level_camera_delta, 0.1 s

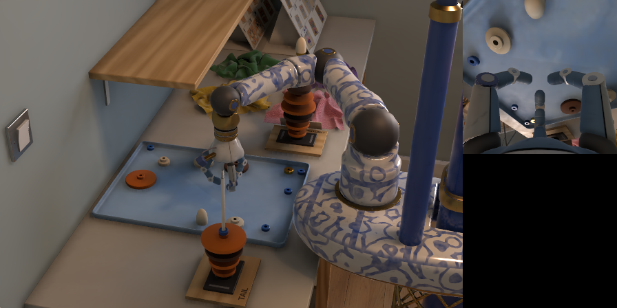R -20 1117 1610, 1 100 -2, -28 2 96, 28, tips 0 -22 132, 19 11 132, -19 11 132. Base. Camera 1184, 0 54 84, 100 1 0

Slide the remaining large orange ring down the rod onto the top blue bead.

R498520508502505501499t500500500i500500500m500500500 B500500500
